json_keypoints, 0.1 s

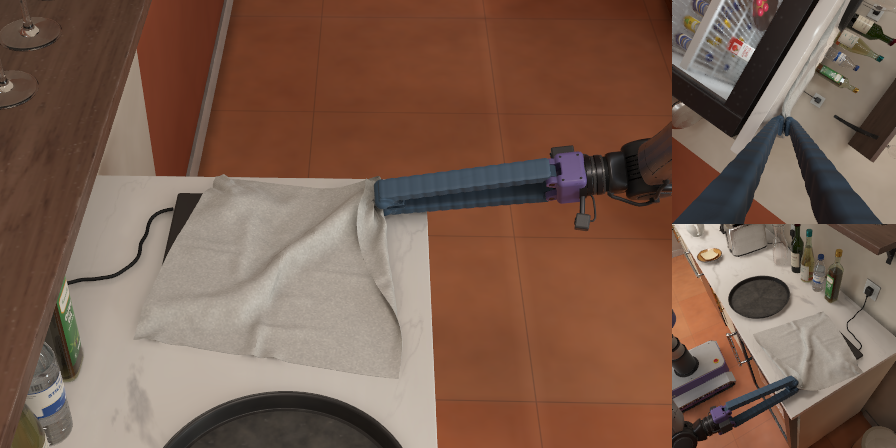R 477 -879 951, 99 0 -16, 14 43 89, 1. Camera 508 482 2085, 3 -75 -66, -100 -3 -1
{"arm": {"points": [358.7, -878.2, 970.3, 475.6, -883.2, 941.7, 478.7, -874.0, 960.8]}}

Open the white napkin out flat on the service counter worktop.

{"arm": {"points": [353.8, -878.5, 968.1, 470.8, -884.3, 940.0, 473.8, -875.6, 958.0]}}
